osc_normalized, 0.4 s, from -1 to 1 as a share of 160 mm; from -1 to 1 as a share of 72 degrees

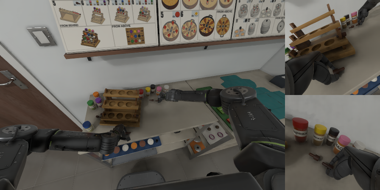R 622 -200 15, 5 30 -95, 99 -16 0, 6, tips 13 25 104, 13 50 106, 5 38 53, -9 36 47, -18 35 43. L 382 70 16, 2 -30 -95, -99 -10 1, 7, tips 12 -25 104, 13 -50 106, 6 -38 53, -8 -35 47, -18 -35 42. Base. Camera 133 -9 620, 68 -8 -73, -11 -99 0

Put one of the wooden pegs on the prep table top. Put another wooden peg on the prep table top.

[-0.038, 0.020, 0.120, 0.000, 0.000, 0.000, 0.68, -0.002, -0.043, 0.001, -0.001, 0.052, 0.002, 0.000, -0.003, 0.013, 0.000, 0.000, 0.000, 0.000, 0.000, 0.000, 0.020, 0.032, 0.138, 0.000, -0.003, -0.004, 0.68, 0.001, 0.043, 0.001, -0.007, -0.052, 0.002, 0.000, 0.006, 0.010, 0.000, 0.000, 0.000, -0.001, 0.003, 0.010, 0.000, 0.000, 0.000]
